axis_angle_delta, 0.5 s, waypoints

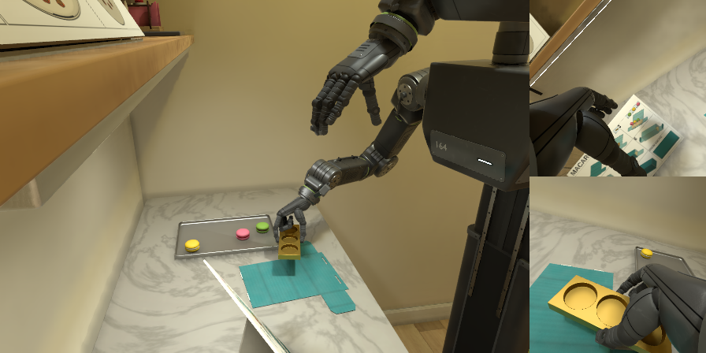R 438 -218 888, 19 42 -89, 92 -39 1, 36, tips 13 5 104, 13 69 105, 5 38 52, -9 35 47, -18 35 43. L 485 107 1281, 0 0 -100, -100 0 0, 81, tips 13 10 103, 18 -89 104, 3 -90 105, -11 -90 102, -24 -88 86. Base. Camera 768 563 1408, -30 -88 -37, -94 33 -2

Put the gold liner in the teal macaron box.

right position: -4.9 5.2 -0.3; rotation: 0.03 0.02 1.00 19.2; gripper: 2.1; thumb: 0.0 1.3 -0.1; index: 0.1 -1.3 -0.1; middle: 0.0 0.0 0.0; ring: 0.1 -0.1 0.1; little: 0.0 0.0 0.0
left position: 0.0 0.0 0.0; rotation: -0.03 -0.87 0.50 0.1
base: 0.0 0.0 0.0
